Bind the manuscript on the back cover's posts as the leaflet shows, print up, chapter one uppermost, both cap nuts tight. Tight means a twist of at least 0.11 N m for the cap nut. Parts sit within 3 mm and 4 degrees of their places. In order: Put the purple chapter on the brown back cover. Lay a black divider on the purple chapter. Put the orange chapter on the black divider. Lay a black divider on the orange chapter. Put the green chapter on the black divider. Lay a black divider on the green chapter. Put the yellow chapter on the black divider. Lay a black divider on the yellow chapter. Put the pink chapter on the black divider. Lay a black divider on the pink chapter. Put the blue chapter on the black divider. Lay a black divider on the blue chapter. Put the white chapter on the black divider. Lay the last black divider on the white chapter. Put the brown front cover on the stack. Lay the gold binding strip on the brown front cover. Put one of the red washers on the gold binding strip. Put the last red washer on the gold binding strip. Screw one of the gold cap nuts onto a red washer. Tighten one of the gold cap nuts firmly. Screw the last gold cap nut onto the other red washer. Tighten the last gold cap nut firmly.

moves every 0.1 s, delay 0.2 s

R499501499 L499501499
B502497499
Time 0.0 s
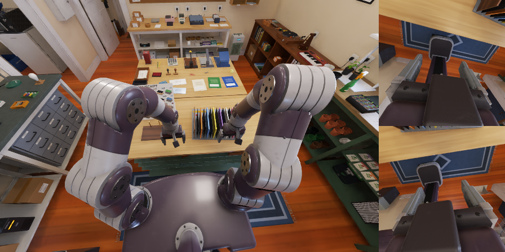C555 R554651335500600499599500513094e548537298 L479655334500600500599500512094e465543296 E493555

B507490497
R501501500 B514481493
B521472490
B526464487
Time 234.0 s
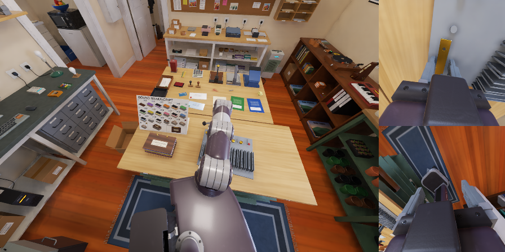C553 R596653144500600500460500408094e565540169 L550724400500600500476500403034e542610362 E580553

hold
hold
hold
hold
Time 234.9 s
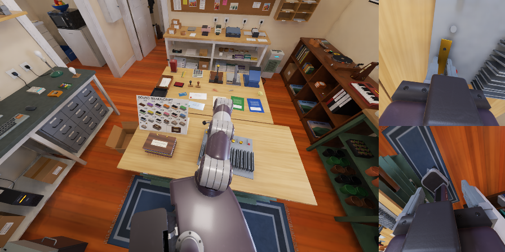C553 R596653144500600500460500408094e565540169 L549721400500600500477500403021e542608361 E580553

L461464489499461500500
L452470487499453500500
L449478486499450500500
L448485487499449500500
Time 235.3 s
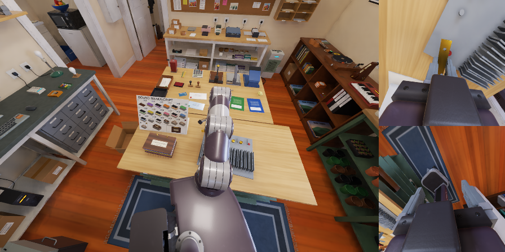C553 R596653144500600500460500408094e565540169 L537705397501600501519501402021e535591361 E580553

L446488486499448500500
L446491486499448501500
L446493485499449501500
L445494485500448500500
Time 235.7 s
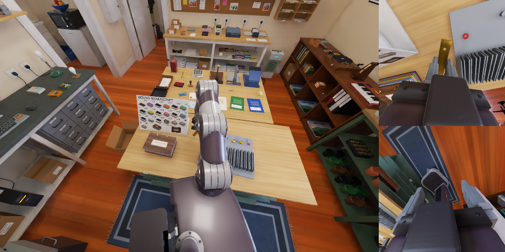C553 R596653144500600500460500408094e565540169 L514698390501600501582500443021e519581358 E580553

L445496485500448500500
L444497485499448501500
L445498485499449501500
L445500486500448500500
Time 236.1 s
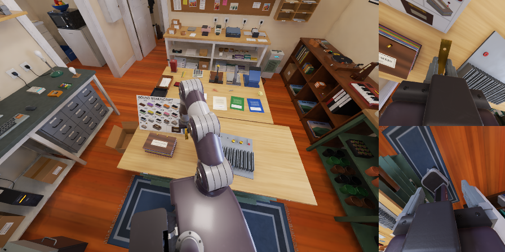C553 R596653144500600500460500408094e566540169 L491696384501600501598499518021e503578354 E580553

L445501486500449500500
L444503485499451501500
L444504485499456501500
L451506487500471501500
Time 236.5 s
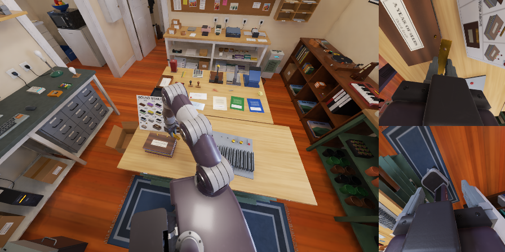C553 R596653144500600500460500408094e566540169 L469695378501600501565499576021e487579348 E580553

L462508489500487501500
L476508493500495501500
L489507497
L496505499
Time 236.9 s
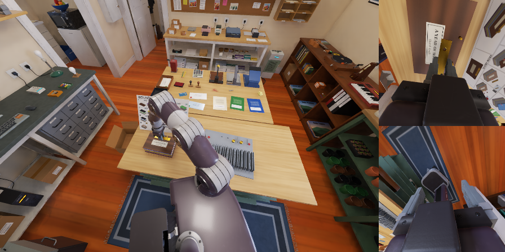C553 R596653144500600500460500408094e566540169 L448698372501600500524500597021e475585343 E580553

L500502499
hold
hold
hold
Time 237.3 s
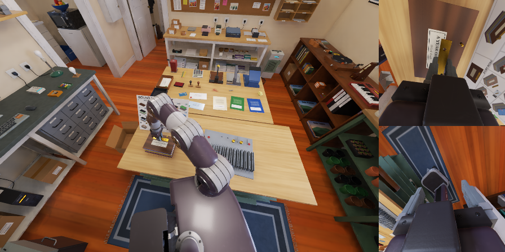C553 R596653144500600500460500408094e566540169 L445700372500600500524500597021e473587342 E580553

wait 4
L502500500
hold
hold
hold
L501501510
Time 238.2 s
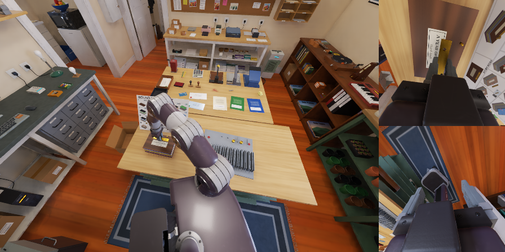C553 R596653144500600500460500408094e566540169 L446700372500600500524500597021e473587342 E580553

L502503520
L502504525
L502504524
L501507514
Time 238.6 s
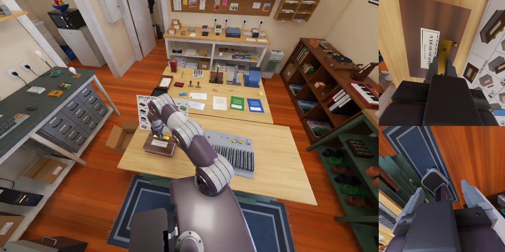C553 R596653144500600500460500408094e566540170 L446700378500600499524500597021e474590344 E580553

L501509504
L501507499
hold
hold
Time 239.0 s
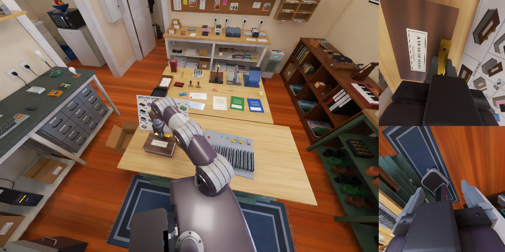C553 R596653144500600500460500408094e566540169 L446703383500600500524500597021e476596347 E580553

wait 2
L500502500
L500505500
L501506500
L501506500
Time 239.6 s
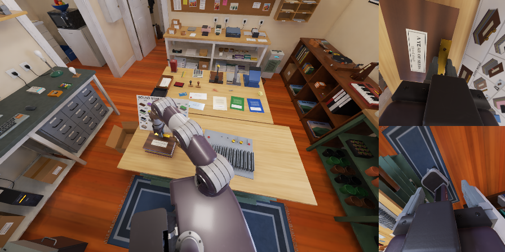C553 R596653144500600500460500408094e566540169 L446704383500600500524500597021e475596347 E580553

L501506499
L501506499
L501506499
L501500499
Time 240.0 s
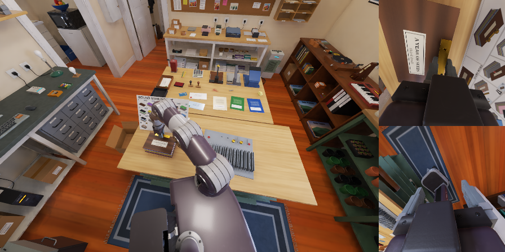C553 R596653144500600500460500408094e566540169 L446707383500600500524500597021e475599347 E580553

hold
hold
hold
hold
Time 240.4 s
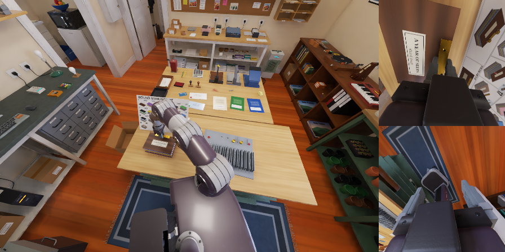C553 R596653144500600500460500408094e566540169 L446707383500600500524500597021e475599347 E580553

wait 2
L502502500
L502504499
L502506499500499500500
L502507499
L502505499
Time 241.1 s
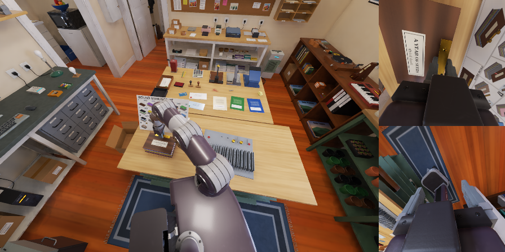C553 R596653144500600500460500408094e566540169 L446708383500600500524500597021e475600348 E580553

hold
hold
L501501500
hold
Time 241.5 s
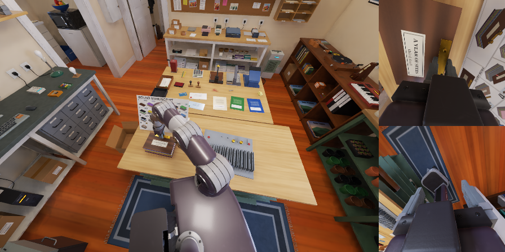C553 R596653144500600500460500408094e566540170 L446709383500600500523500597021e475601348 E580553

hold
hold
L501500500
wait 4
L501501500500500500514
L501501500500500500510
